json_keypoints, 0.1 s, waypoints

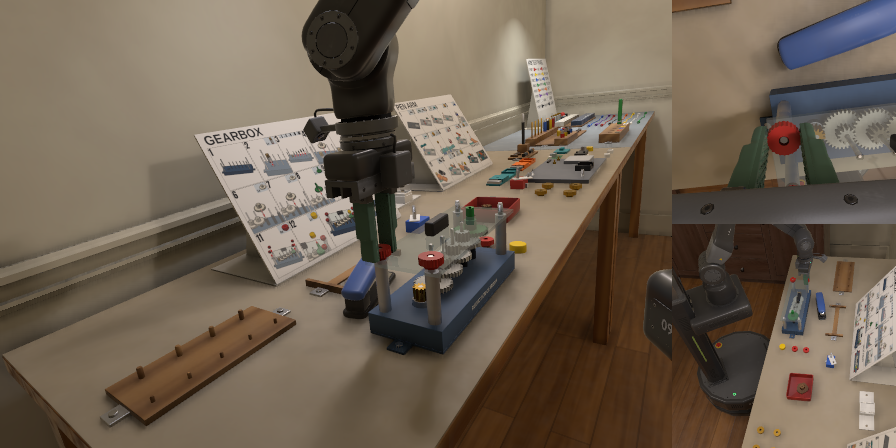R 460 -139 115, 0 0 -100, -57 -82 0, 26. Base. Camera 437 336 287, 14 -95 -28, -99 -11 -12
{"arm": {"points": [459.5, -139.6, 234.9, 473.0, -120.4, 115.0, 446.6, -158.3, 114.9]}, "base": [0.0, 0.0, 0.000]}

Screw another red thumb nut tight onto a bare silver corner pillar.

{"arm": {"points": [459.2, -140.2, 235.0, 475.1, -131.0, 115.0, 443.9, -149.1, 114.9]}, "base": [0.6, 0.6, 0.000]}
